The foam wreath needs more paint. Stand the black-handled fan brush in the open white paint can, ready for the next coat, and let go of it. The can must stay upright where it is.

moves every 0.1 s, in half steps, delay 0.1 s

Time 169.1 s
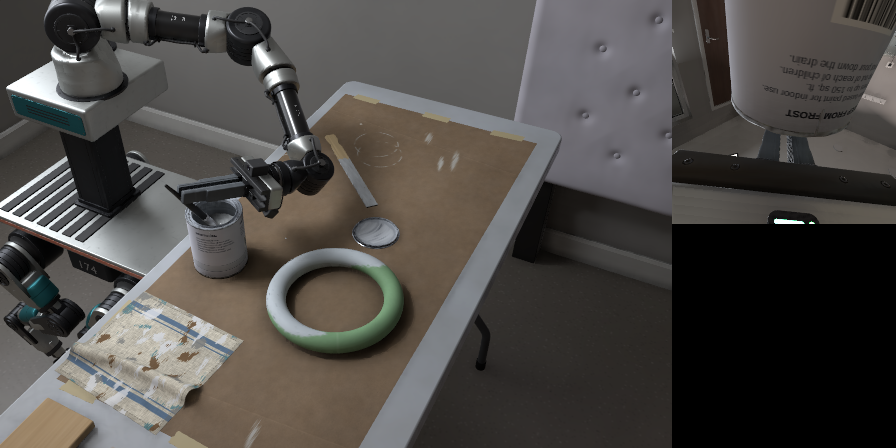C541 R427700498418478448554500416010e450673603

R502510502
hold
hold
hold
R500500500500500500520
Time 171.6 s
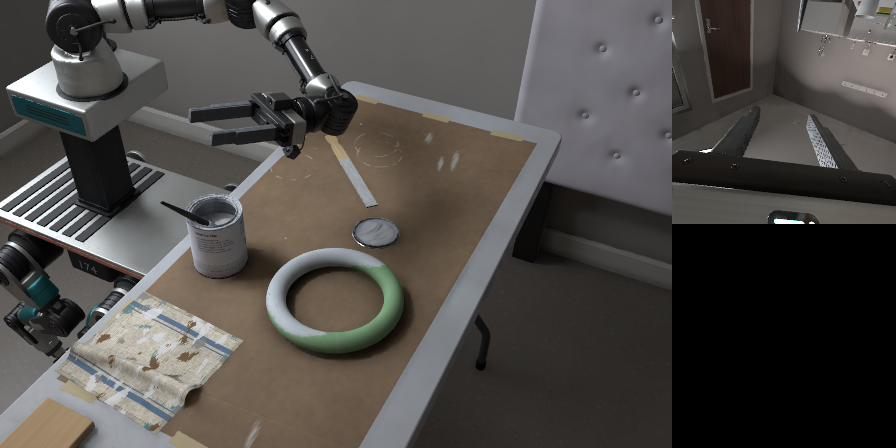C541 R439666505418479448554500416076e450653610

hold
hold
hold
hold
hold
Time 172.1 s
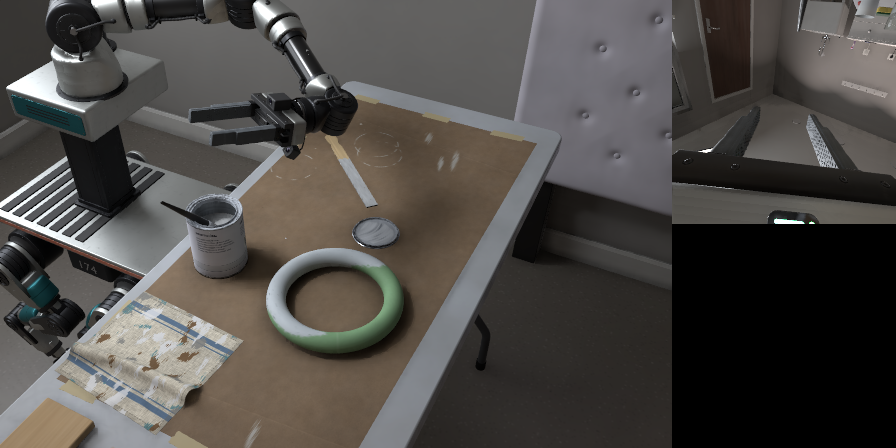C541 R439666505418479448554500416076e450653610

hold
hold
hold
hold
hold
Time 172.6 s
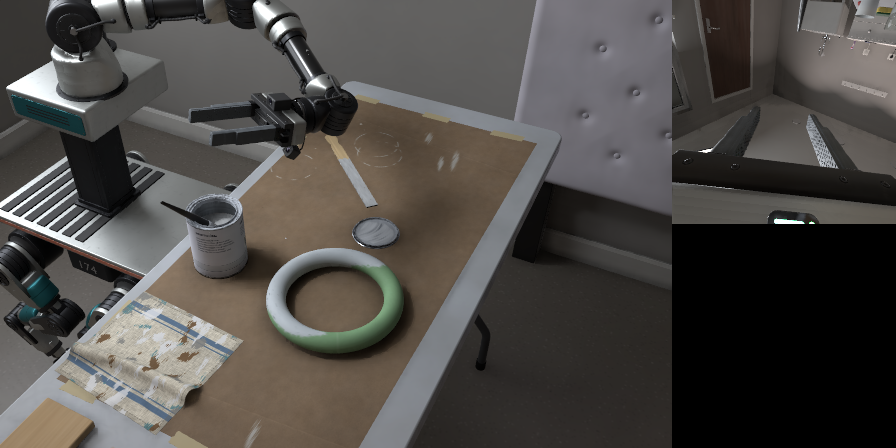C541 R439666505418479448554500416076e450653610

hold
hold
hold
hold
hold
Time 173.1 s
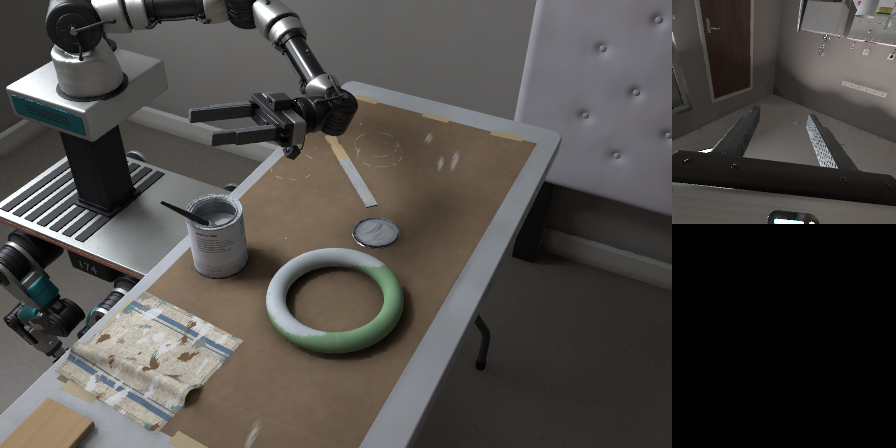C541 R439666505418479448554500416076e450653610

done
